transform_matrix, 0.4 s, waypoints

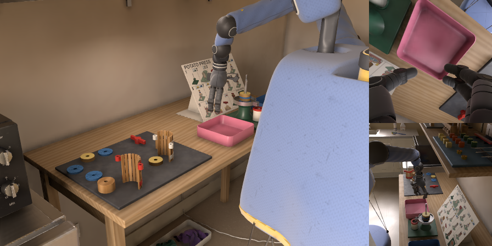R 638 -232 129, 9 -1 -100, -57 82 -6, 58, tips 0 -41 166, 15 40 168, -15 39 167. Base. Camera -376 844 645, 70 -61 -37, -66 -75 0
matrix: -0.814 -0.574 0.087 0.638 -0.577 0.817 -0.011 -0.232 -0.065 -0.059 -0.996 0.129; gripper: 0.058; thumb: 0.000 -0.041 0.166; index: 0.015 0.040 0.168; middle: -0.015 0.039 0.167
base: 0.000 0.000 0.000

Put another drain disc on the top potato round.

matrix: -0.518 -0.844 0.138 0.719 -0.851 0.525 0.012 -0.101 -0.082 -0.111 -0.990 0.099; thumb: 0.000 -0.042 0.166; index: 0.015 0.039 0.168; middle: -0.015 0.040 0.167
